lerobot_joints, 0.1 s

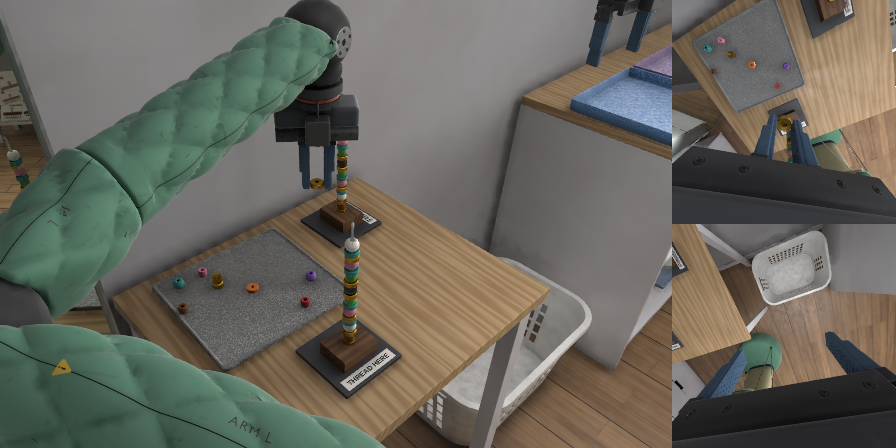R joints -9 123 27 113 -55 91 -146, 594 -440 362, 0 0 -100, 0 -100 0, 110. L joints 110 41 -89 110 108 -98 37, 688 121 265, 1 0 -100, -54 -84 0, 20. Torso joints 479. Base. Camera 106 528 712, 64 -49 -60, -60 -80 1
{"right_j1.pos": -9.2, "right_j2.pos": 122.6, "right_j3.pos": 27.4, "right_j4.pos": 112.6, "right_j5.pos": -54.5, "right_j6.pos": 90.7, "right_j7.pos": -146.4, "right_grip.pos": 100, "left_j1.pos": 109.7, "left_j2.pos": 41.5, "left_j3.pos": -88.8, "left_j4.pos": 109.8, "left_j5.pos": 108.2, "left_j6.pos": -97.8, "left_j7.pos": 37.0, "left_grip.pos": 18, "t1.pos": 479.3, "forward.pos": 0.0, "left.pos": 0.0, "turn_left.pos": 0.0}

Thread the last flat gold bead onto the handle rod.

{"right_j1.pos": -9.3, "right_j2.pos": 122.6, "right_j3.pos": 27.4, "right_j4.pos": 112.6, "right_j5.pos": -54.5, "right_j6.pos": 90.7, "right_j7.pos": -146.4, "right_grip.pos": 100, "left_j1.pos": 112.5, "left_j2.pos": 43.6, "left_j3.pos": -88.3, "left_j4.pos": 114.1, "left_j5.pos": 111.8, "left_j6.pos": -98.7, "left_j7.pos": 47.8, "left_grip.pos": 16, "t1.pos": 480.3, "forward.pos": 0.0, "left.pos": 0.0, "turn_left.pos": 0.0}
